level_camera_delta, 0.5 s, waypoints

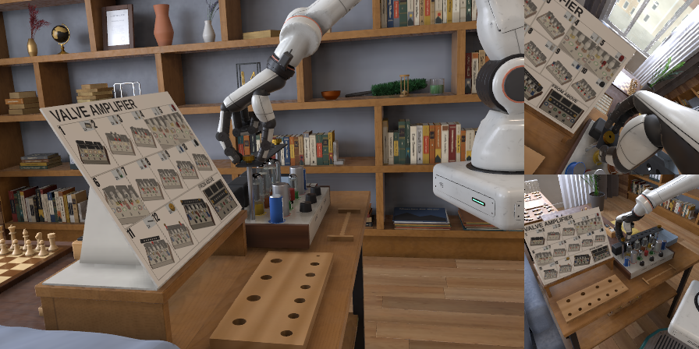R -42 185 1162, 1 100 0, -97 1 26, 36, tips 21 38 177, 34 95 178, 9 95 178, -14 57 94, -31 55 85. Base. Camera 1178, -1 20 98, 100 6 0

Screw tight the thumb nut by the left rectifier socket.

R499500501500434501501t500500500i500500500m500500500l500500500 B500500500
